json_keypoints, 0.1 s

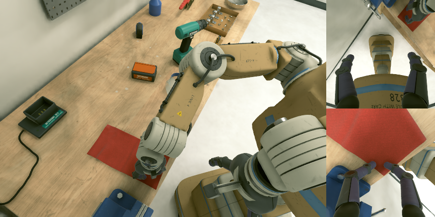R 471 -145 24, 0 0 -100, -100 0 0, 18, tips 0 -19 146, 0 15 147. L 347 5 277, 0 0 -100, 0 -100 0, 126, tips 0 75 146, 0 -74 147. Camera 536 38 709, -22 -52 -82, -96 27 9
{"right": {"points": [471.0, -144.8, 143.5, 490.0, -145.0, 23.5, 451.9, -144.9, 23.6], "thumb": [0.0, -19.2, 146.5], "index": [0.0, 15.5, 146.6]}, "left": {"points": [347.2, 5.0, 396.8, 347.0, -67.9, 276.8, 347.0, 78.2, 276.9], "thumb": [0.0, 74.6, 146.0], "index": [0.0, -74.1, 146.5]}}

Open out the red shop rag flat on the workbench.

{"right": {"points": [466.9, -143.9, 148.0, 502.1, -142.7, 28.0, 431.4, -145.1, 28.1], "thumb": [0.0, -34.5, 146.0], "index": [0.0, 33.3, 146.5]}, "left": {"points": [346.8, 5.1, 396.9, 346.7, -67.9, 276.9, 346.8, 78.2, 276.9]}}
